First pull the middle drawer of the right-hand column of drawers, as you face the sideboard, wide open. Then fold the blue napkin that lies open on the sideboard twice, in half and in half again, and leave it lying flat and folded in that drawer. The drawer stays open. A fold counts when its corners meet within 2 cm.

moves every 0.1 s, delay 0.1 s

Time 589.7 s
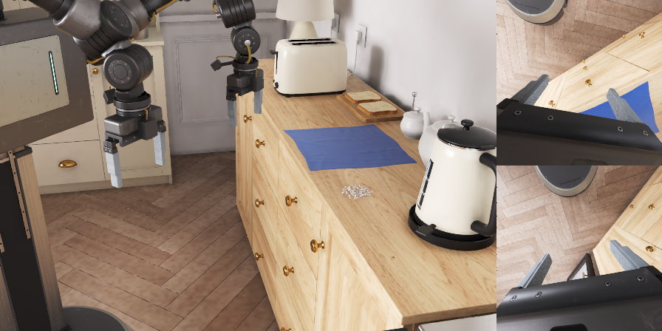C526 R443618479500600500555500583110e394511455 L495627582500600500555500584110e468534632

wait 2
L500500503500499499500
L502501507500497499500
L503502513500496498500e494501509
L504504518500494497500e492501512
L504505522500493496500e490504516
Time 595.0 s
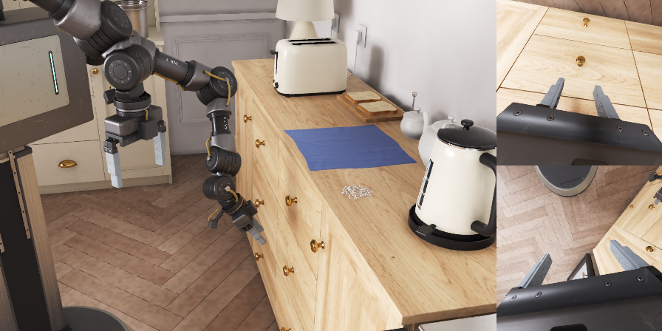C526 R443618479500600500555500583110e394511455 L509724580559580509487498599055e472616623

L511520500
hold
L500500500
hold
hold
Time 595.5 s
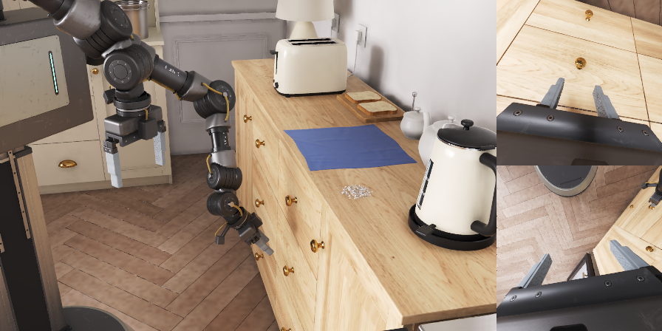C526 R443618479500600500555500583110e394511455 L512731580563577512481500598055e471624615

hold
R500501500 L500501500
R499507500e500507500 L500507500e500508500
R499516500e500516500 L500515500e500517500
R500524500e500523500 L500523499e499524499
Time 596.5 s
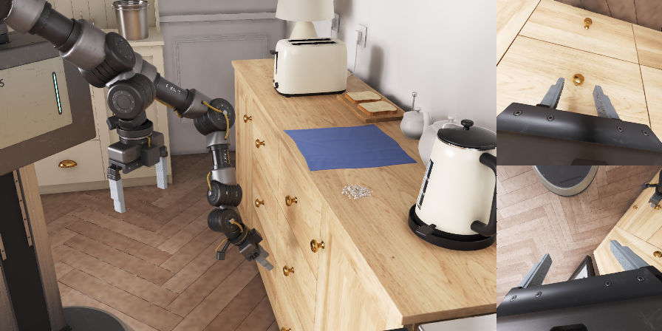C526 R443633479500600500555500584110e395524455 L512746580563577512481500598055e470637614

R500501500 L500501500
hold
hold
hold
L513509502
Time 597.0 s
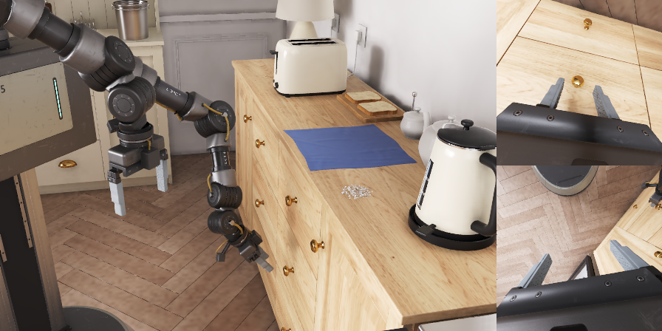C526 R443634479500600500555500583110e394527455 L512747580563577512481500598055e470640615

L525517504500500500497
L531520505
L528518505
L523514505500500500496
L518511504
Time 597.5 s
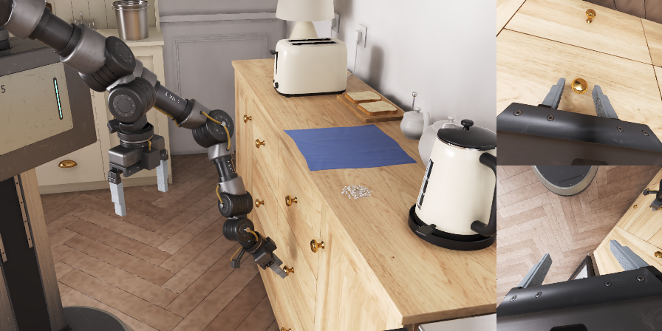C526 R444634479500600500555500583110e394527455 L525755582563577512481500598048e469645609

L511506502
hold
hold
L500499500500500499460
L500499500500500499460
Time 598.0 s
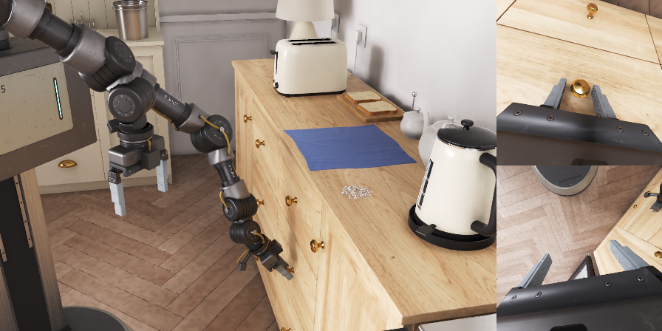C526 R443634479500600500555500583110e394527455 L528757583563577512481500598041e468647605

L500500499500500500465
hold
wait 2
L494500497
L484500494
L468500491
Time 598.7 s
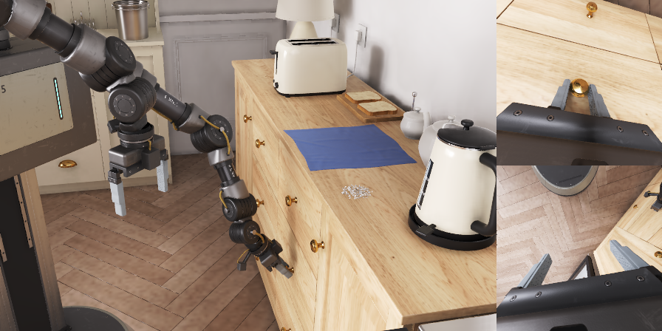C526 R444634479500600500555500583110e394527455 L528757584563576513481500598034e468647605

L455500488499500501500
L448500487
L445500486499500501500
L443500486
L442500486
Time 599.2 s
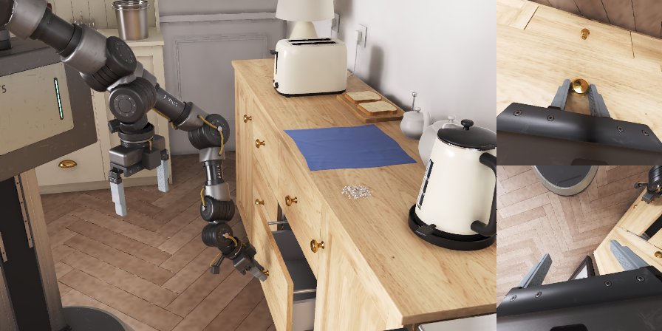C526 R444634479500600500555500583110e394527455 L505757579564576513480500598034e466648611

L441500486
L439500486499501502500
L439499486
L438499486
L439499487
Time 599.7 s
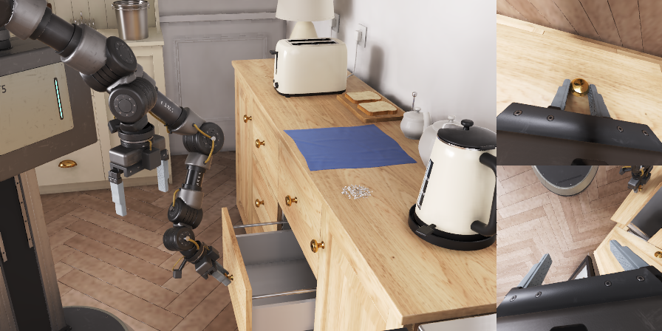C526 R444634479500600500555500583110e394527455 L477757573563576513480500598034e461653610

L440499487
L441499488
L444499488
L448499490
L454498491
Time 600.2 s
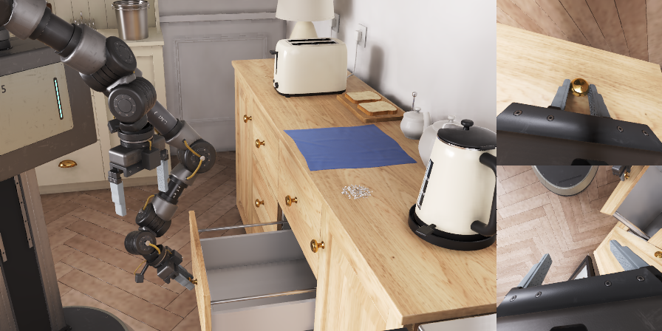C526 R444634479500600500555500583110e394527455 L450757568563576513480500598034e457661598

L467498494500501501528
hold
L495499500
hold
hold
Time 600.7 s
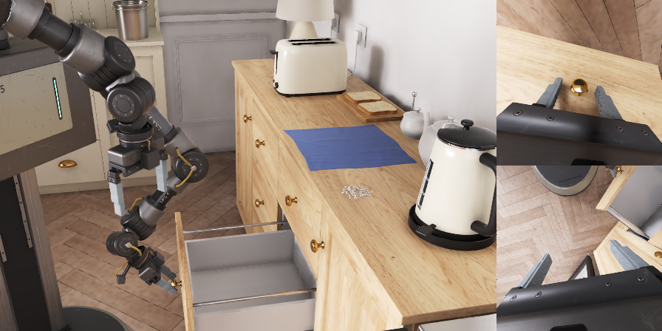C526 R443634479500600500555500583110e394527455 L440756565563577512481500598062e453665591

hold
hold
hold
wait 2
R500496500 L500497500
R499489500e499490500 L500490500e501491500
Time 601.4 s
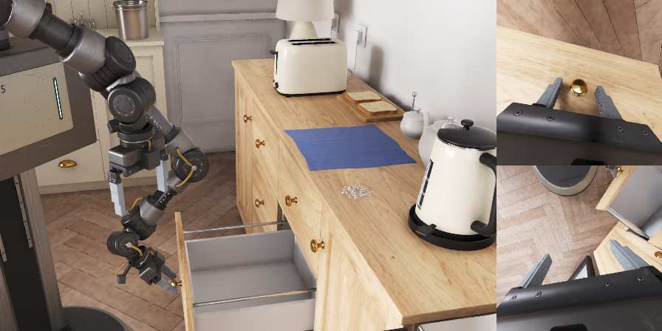C526 R443634479500600500555500583110e394527455 L440757566563577512481500598062e453665592

R500482500e500482500 L500482500e500482500
R500476500e500476500 L500476500e500476500
R500472500e498474500 L499471500e503474499
R499473500e498475500 L500473500e503475499
R500476500e499477500 L501477500e501477500
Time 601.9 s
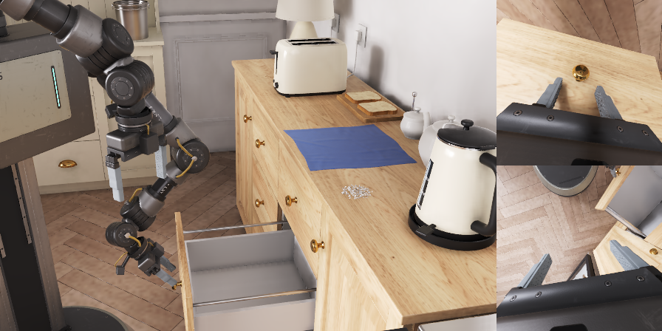C526 R443624479500600500555500583110e394518455 L440747566563577512481500598062e454656591

R500479500e500479500 L500479500e499479500
R500479500e500479500 L500479500e499479500
R500478500e500478500 L500478500e500478500
R500478500e500478500 L500478500e499478500
R500478500e500478500 L500478500e500478500
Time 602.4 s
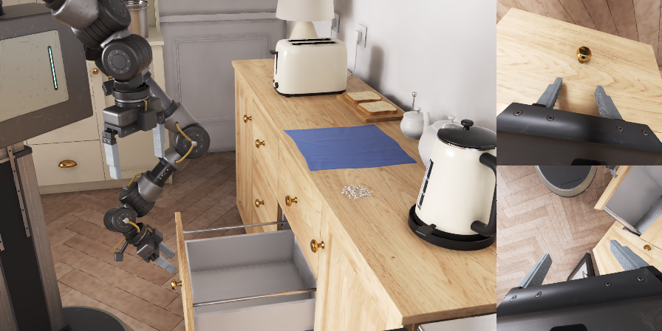C526 R443613479500600500555500583110e393506455 L440736566563577512481500598062e454644591

R499479500e500479500 L499479500e499479500
R500480500e501479500 L500480500e499479500
R500483500e503481500 L500483499e496481501
R500490500e503487500 L500490499e496487501
hold
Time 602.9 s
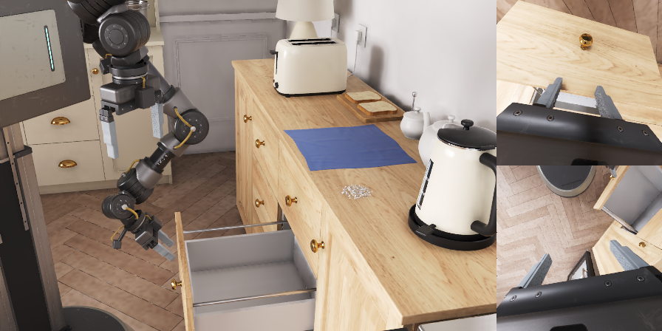C526 R444602479500600500555500583110e394495455 L440725566563577512481500598062e454634591

hold
L500499501
hold
hold
L506482501500500500491
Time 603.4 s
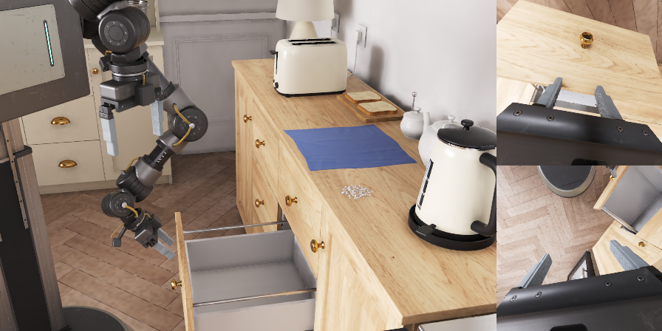C526 R443602479500600500555500583110e394494455 L440724566563577512481500598062e453632591

L514467502500500500489
L527466505
L537475509501501500494
L545481511501503500500
L547484512500504501500
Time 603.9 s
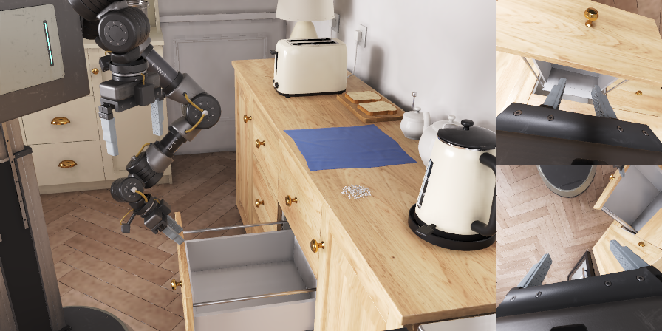C526 R443602478500600500555500583110e394494455 L449713568563577512481500598049e464622595

L549486512499505502500
L551487512500507502496
L551486511500508502500
L550483510500508503500e503468545
L547479508499508503500e502467540
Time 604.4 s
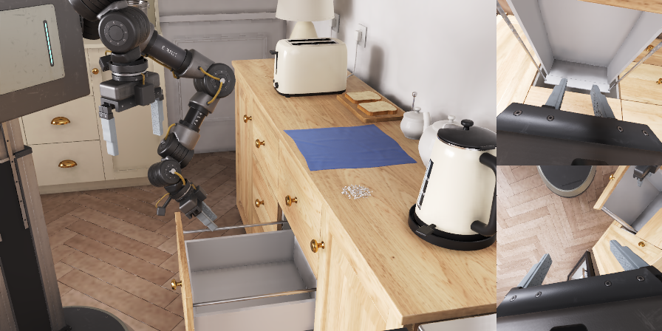C526 R443602479500600500555500583110e394494455 L472706574561579507490499600045e471607614

L544475505499508503497e502467533
L541470503500507504500e502467526
L540466501500506504500e503467521
L537462499500506504500e505467515
L534460497501506504497
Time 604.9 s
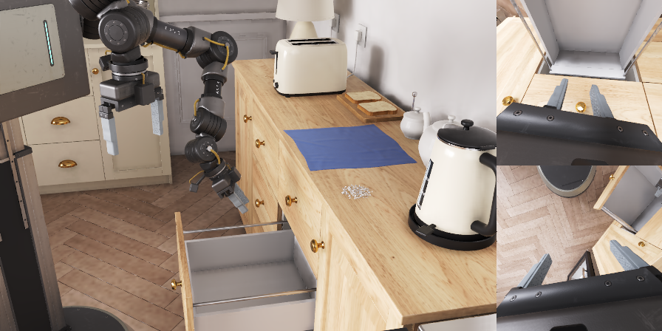C526 R443601479500600500555500583110e394494455 L497692577557582497505500600042e472590631

L533457495501505504500
L531455494501504504500
L529455492500503503500
L529454491500502502500
L528454490
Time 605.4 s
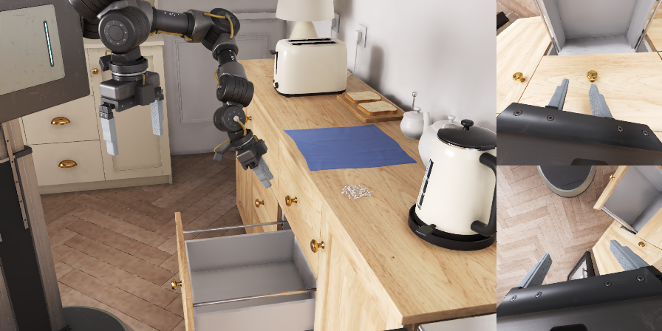C526 R443602479500600500555500583110e394494455 L513670575551586493513500599039e474576635

L527455489501501501500e509480490
L528459489501499501500e511481487
L531462490501497500500e511485483
L534469492500495500500e510489482
L538475494500493500500e511491479
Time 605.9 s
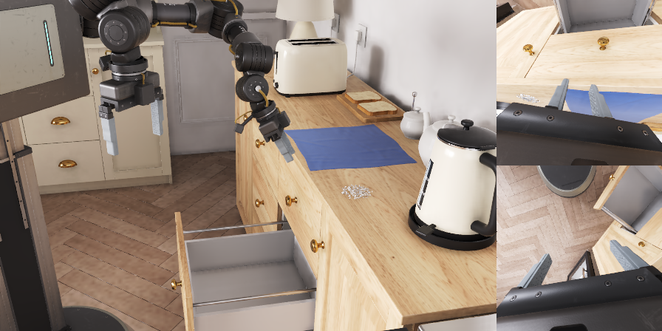C526 R443602479500600500555500583110e394494455 L528648570550587493513500599039e479566631

L541483496500491500500e512494476
L545488498500490500500e513495473
L548493500500488499500
L550496501501487499500
L550498502501486499500
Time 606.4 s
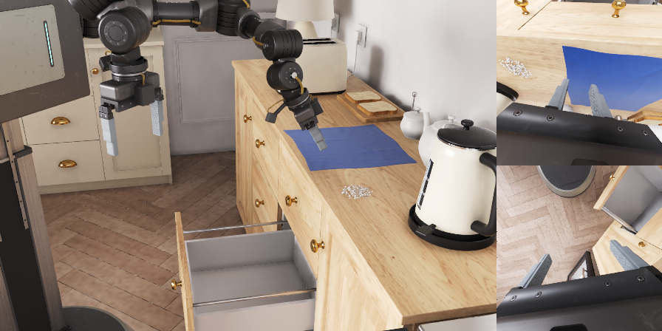C526 R443602479500600500555500583110e394495455 L549640568550587501497500600039e485563618

L547498502500487499500
L531499501500492499500
hold
hold
L499499501
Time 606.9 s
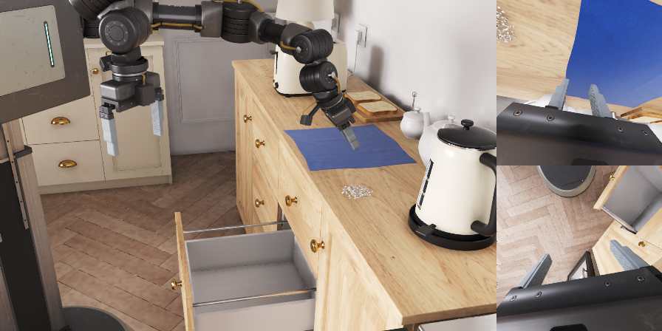C526 R444602478500600500555500583110e394494455 L567640569549587510481500598039e490564602

hold
L506505500500499500500
L515515499
L521521499
L520522499
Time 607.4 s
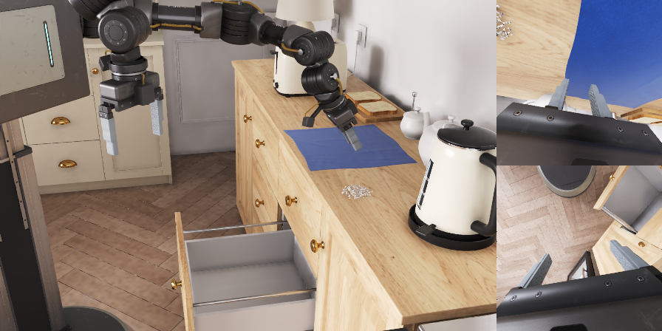C526 R443602479500600500555500583110e394494455 L569641569549587510480500598039e490566599

L516519499
L511516500
L507511501
hold
hold
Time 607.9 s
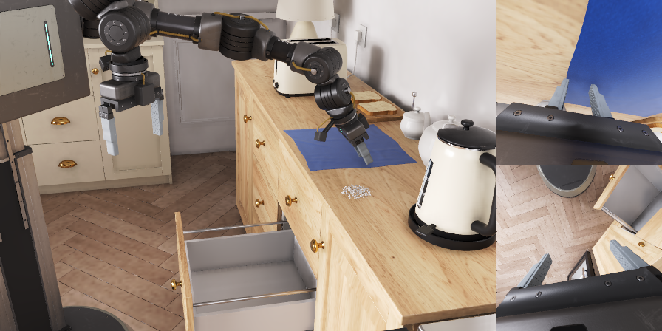C526 R443602479500600500555500583110e394494455 L577651569549587510480500598039e490572587

hold
hold
L500500499
L501502499
L501503500
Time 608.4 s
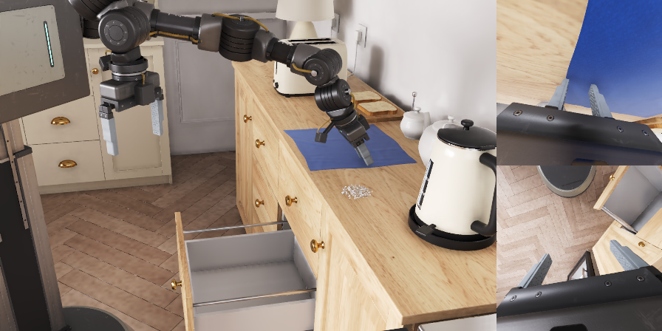C526 R443602479500600500555500583110e394494455 L578652569549587510480500598039e490572587

L501502501
L501502501
L501502500
L501502500
L501502500500500500490
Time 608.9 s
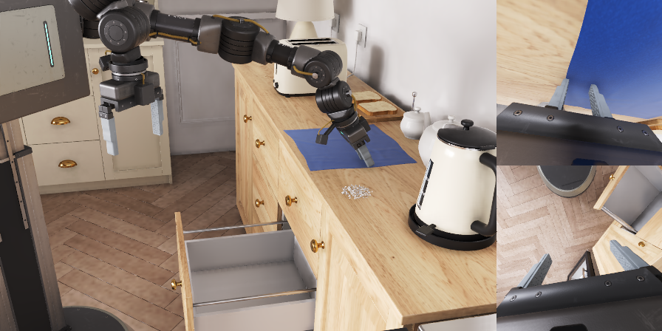C526 R443601479500600500555500583110e394494455 L578653569549587510480500598039e490573585

L501502501500500500490
L501502502500500500490
L500502503500500500490
L499503504500500500490
L499503504500500500490
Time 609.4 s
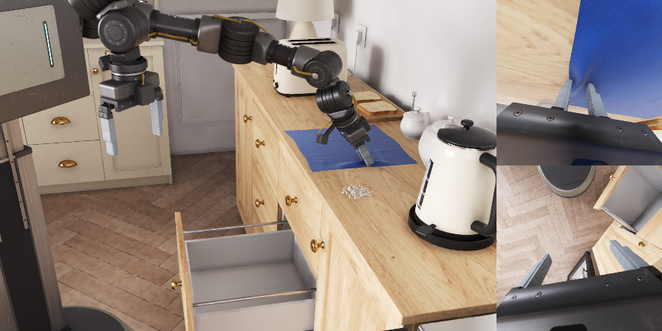C526 R443602479500600500555500583110e394494455 L579653570549586510480500598021e490574585

L499503504500500501490
L500503505500500501491
L500503504500500500495
hold
hold
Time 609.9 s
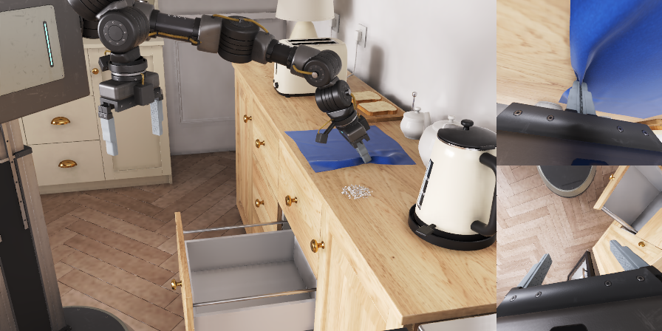C526 R443602479500600500555500583110e394494455 L578653571550586509480501598002e490574587

hold
L500504501501500501500
hold
hold
hold
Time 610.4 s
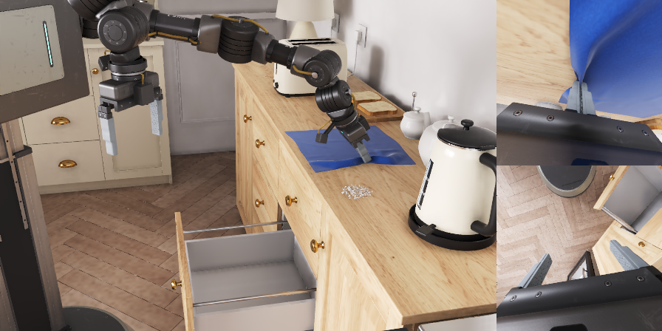C526 R443601479500600500555500583110e394494455 L579653572549586510480500598002e490574586

L499501503493500499500
L498499505485500498500
L498496506481500497500
L498493505480501497500
L498491504480501497500
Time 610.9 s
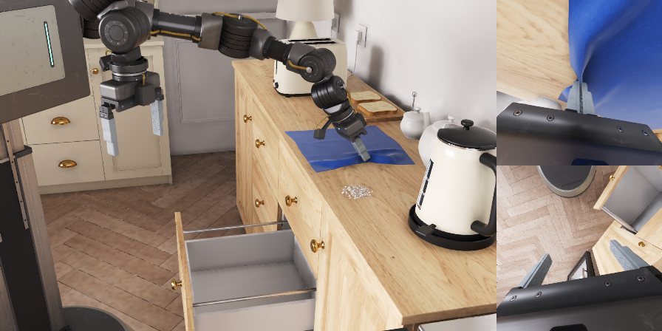C526 R444602479500600500555500584110e394494455 L578652573552585494480519596002e489574600

L498490504481500496500
L498491505481500496500
L498491507480500496500
L498491509480500497500
L497491510481501497500
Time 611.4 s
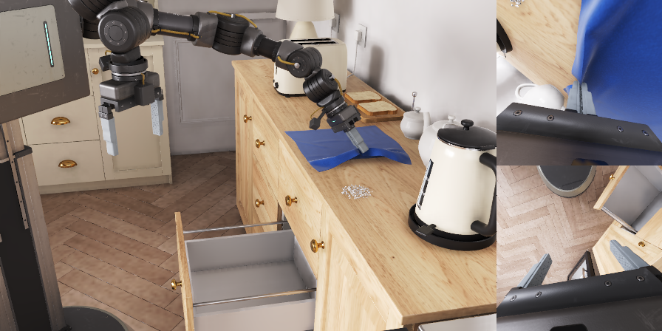C526 R443602479500600500555500583110e394494455 L577648576558575467483551584002e483576620

L497491511481501496500
L497492513481500496500
L496493515483500497500
L495493519486500497500
L495494524489500497500
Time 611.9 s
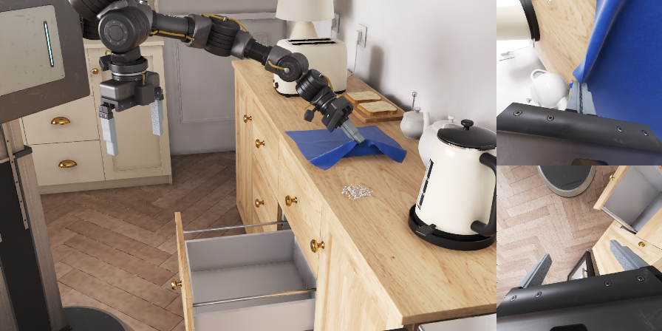C526 R443602479500600500555500583110e394494455 L575644582561557446486575564002e475580632

L494496528492500498500
L493498532e490496515
L492500535498500500500e491494514
L492500537
L492501534499500500500
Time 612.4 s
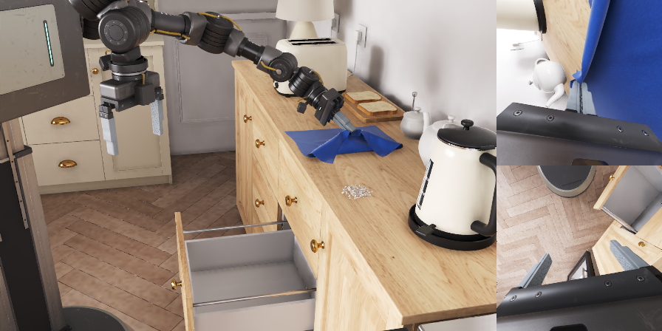C526 R443602479500600500555500583110e394494455 L572642598563551441488581557002e469579640

L495500522
L498500509
hold
L500499499
hold
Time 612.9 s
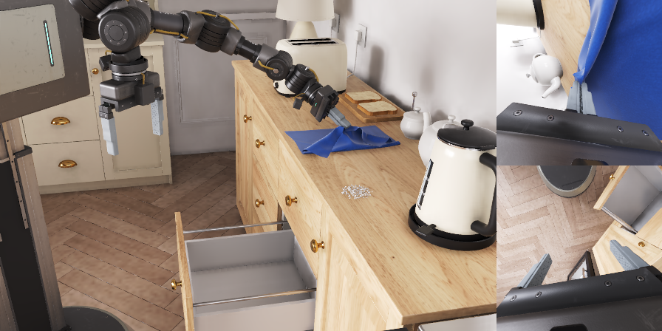C526 R443602479500600500555500583110e394494455 L570642606563550440488582556002e467579644

hold
hold
L498500511498500499500
L496501522497500499500
L494503528496500499500
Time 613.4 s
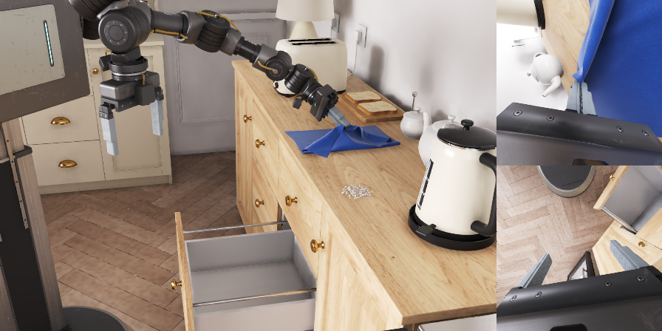C526 R443602479500600500555500583110e394494455 L570642608563549440489583555002e467579644

L495504526495500499500
L495505522495500499500
L497506518496500499500
L497507516496500499500
L497507514496500499500
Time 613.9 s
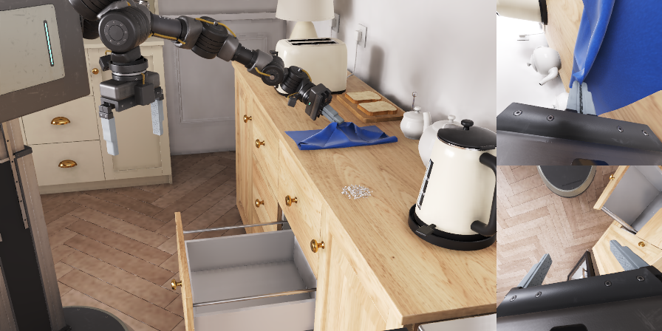C526 R443602479500600500555500583110e394494455 L567645620564543436490587549002e464584644

L498505510497500499500
hold
hold
hold
hold
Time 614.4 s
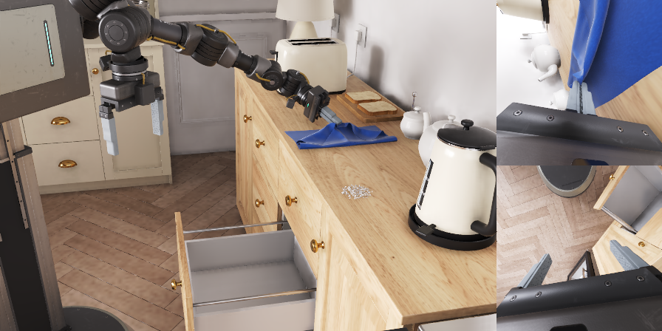C526 R443602479500600500555500583110e394494455 L567646624564540435491588546002e465589642

hold
hold
L500497499500500500510
L500495498500500500522
L499494499
L497494501500500500511
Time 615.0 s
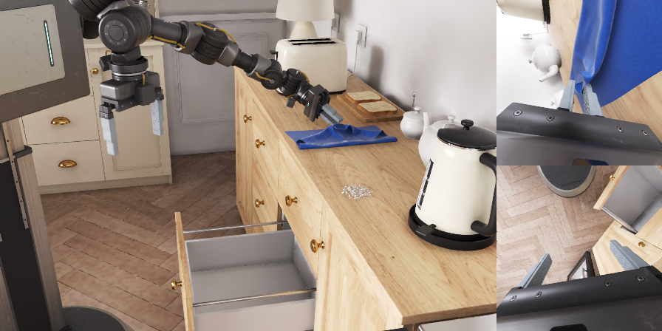C526 R444602479500600500555500583110e394494455 L567646623564540435491588546018e464588642

L492491506
L488489511501500500500
L489487512504499500500
L492488507507499500500
L499489500512499500500
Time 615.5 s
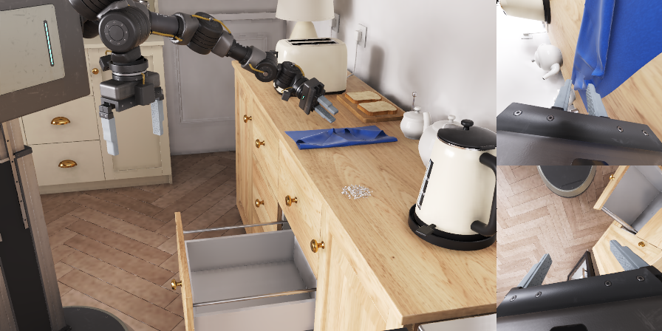C526 R444602479500600500555500584110e394494455 L563641627564542436490587548029e460582650

L505492495516499501500
L509492493518499501500
L509493492518499501500
L509493492518498500500
L509494492519498500500
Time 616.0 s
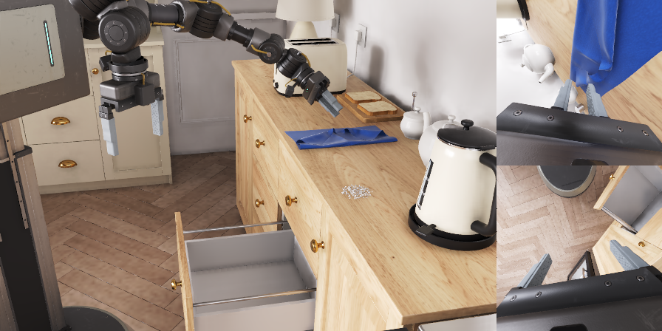C526 R443602479500600500555500583110e394494455 L566637625565557450489572568029e461570653

L509495490519499500500
L509498486518500500500
L509500484518500500500
L509502483519500500500
L509502483518500500500
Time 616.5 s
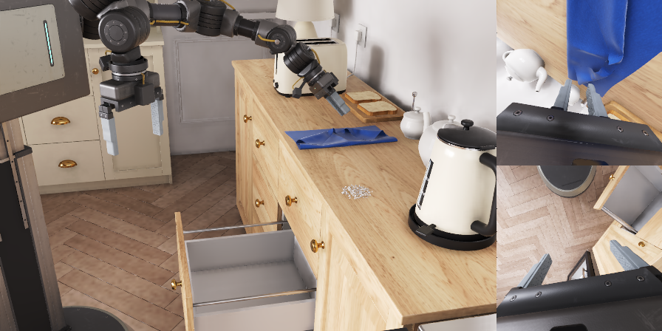C526 R443602479500600500555500583110e394494455 L571635618566571475488544589029e465569648

L510502482518500499500
L510501483518500499500
L509501482519501499500
L509501483519501500500
L509501484517500500500
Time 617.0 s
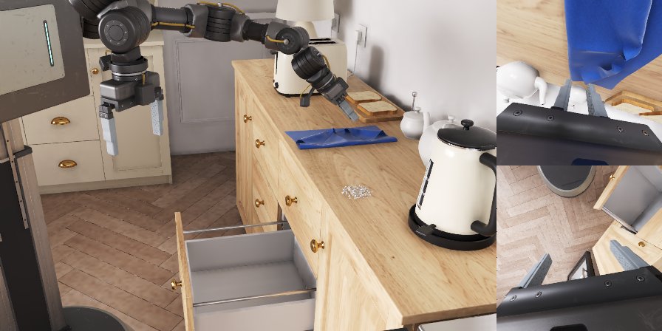C526 R443602479500600500555500583110e394494455 L576637610566575498489513599029e473572638

L506500489511500499500
hold
hold
hold
hold
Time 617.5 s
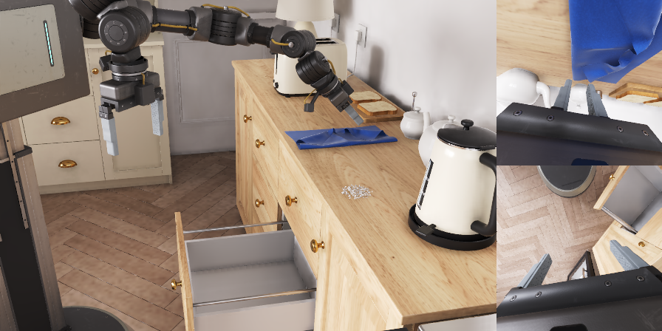C526 R443602479500600500555500583110e394494455 L578637606567574507489500599029e477573631

hold
R500502499 Le500503500
R500505500
R499508500e500508500 Le500506500
R500510500e499510500 Le500507501
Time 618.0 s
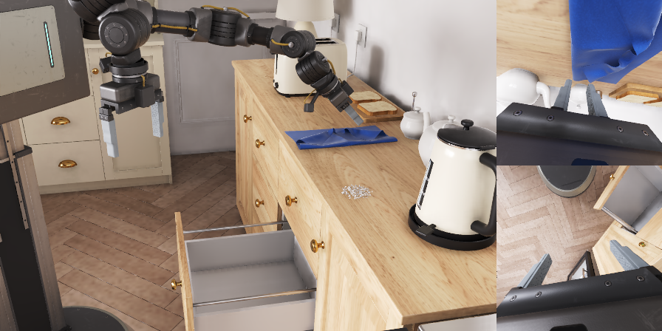C526 R443602479500600500555500583110e394495455 L578637606567574507489500599029e477574631

R500512500e499513500 L500499500e500509501
R500513500e499514500 Le501509501
R499516500e500516499 Le501510501
R499518499e500518499 Le501511501
R500520500e500520500 Le501512500
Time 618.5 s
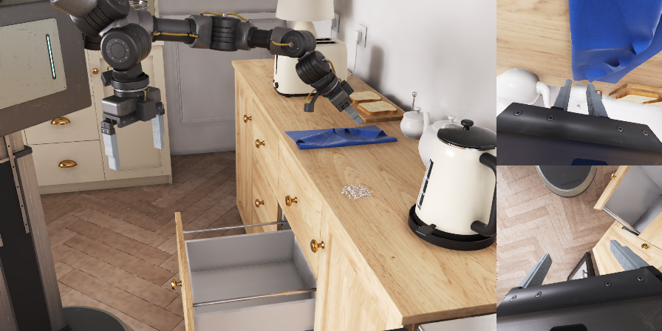C526 R443610479500600500555500583110e394502455 L578637606567574507489500599029e477578632

R500521500e500521500 Le501513500
R500522500e500522500 Le502513500
R500522500e500522500 Le502513499
R499523500e500523500 Le502514499
R500523500e500523500 Le502514498
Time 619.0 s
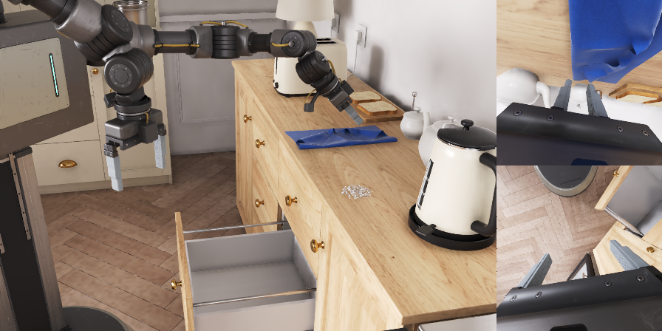C526 R443621479500600500555500583110e395513455 L578637606567574507489500599029e478585632

R500523499e500523500 Le502514498
R500523499e500523500 Le502515497
R499522500e500522500 Le503514497
R499521500e499522500 Le502513496
R500519500e499521500 Le503513496
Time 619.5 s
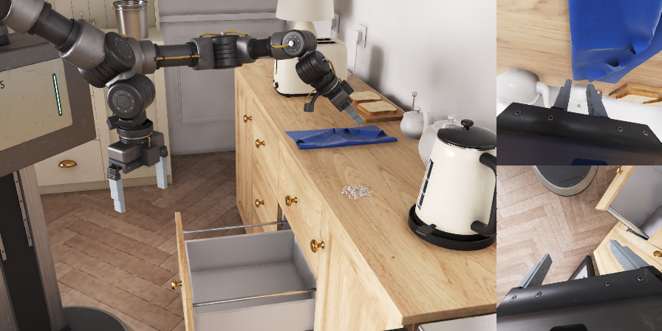C526 R443633479500600500555500584110e395525455 L578637606567574507489500599029e478592632

R500518500e499519500 Le503512496
R500516500e500516500 Le502510496
R500514500e500514500 Le502509497
R499512500e500512500 Le502507497
R499509500e500509500
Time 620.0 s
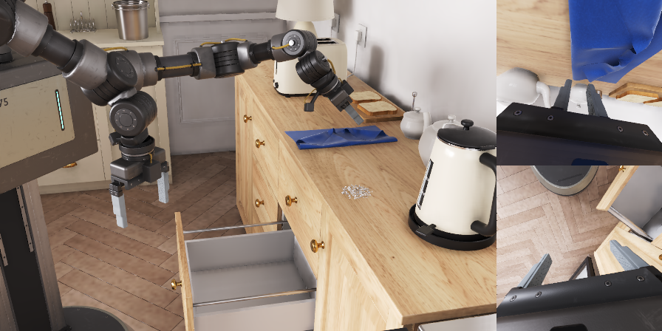C526 R444642479500600500555500583110e394534455 L578637606567574507489500599029e479598630

R500506500e500506500 L500500499
R500504500e500504500
hold
hold
hold
L510511507500507498500
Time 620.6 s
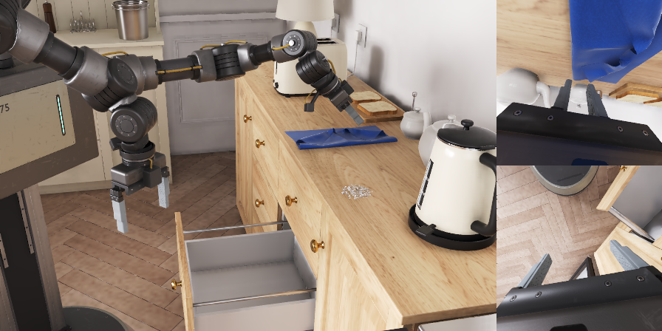C526 R443644479500600500555500583110e394537455 L578637606567574507489500599029e480600630

L519522514500513496500
L521527518500513495500
L517524513500510496500
L511521507500506497500
L505517502500503498500
